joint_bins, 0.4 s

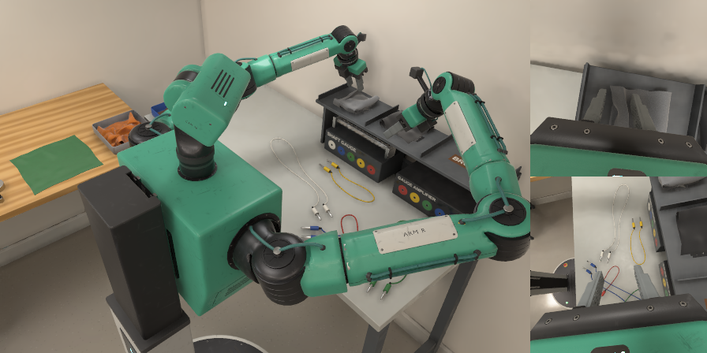R joints 107 39 -90 90 126 -74 -39, 619 -89 1200, -3 58 -81, 100 1 -3, 49. L joints 90 23 -72 46 69 -80 21, 879 268 1096, 41 -2 -91, -1 -100 1, 40. Torso joints 643. Base. Camera -308 -653 1891, 49 59 -64, 77 -64 0

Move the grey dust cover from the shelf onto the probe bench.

128 128 128 128 128 128 128 114 124 125 128 121 126 133 124 93 128 128 128 128
